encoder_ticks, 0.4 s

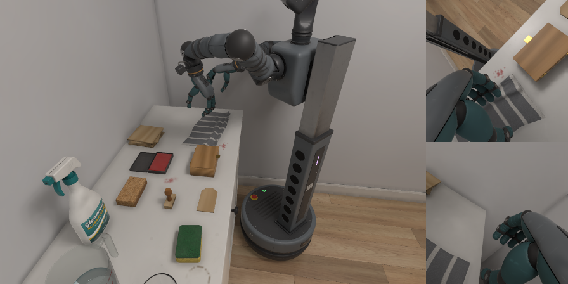R joints 82 -9 -85 114 29 -92 81, 327 212 976, 27 20 -94, 76 56 33, 50, tips 15 14 124, 21 79 125, 4 79 125, -12 80 122, -28 82 109. L joints 39 134 -46 125 -53 85 35, 183 411 987, 32 24 -92, 74 54 39, 50, tips 15 -14 125, 21 -80 125, 4 -79 125, -12 -80 122, -28 -82 109. Torso joints 684. Camera -558 851 1461, 66 -46 -60, -58 -81 -3
2979,1946,1079,3348,2376,1004,2965,50,15,14,124,21,79,125,4,79,125,-12,80,122,-28,82,109,2492,3578,1522,3472,1442,3012,2441,50,15,-14,125,21,-80,125,4,-79,125,-12,-80,122,-28,-82,109,684

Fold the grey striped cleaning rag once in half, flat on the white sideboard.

2979,1946,1079,3348,2376,1004,2965,50,15,14,124,21,80,125,4,80,126,-12,80,122,-28,82,109,2471,3589,1620,3393,1502,3107,2423,50,15,-14,125,21,-80,125,4,-80,125,-12,-80,122,-28,-82,110,684
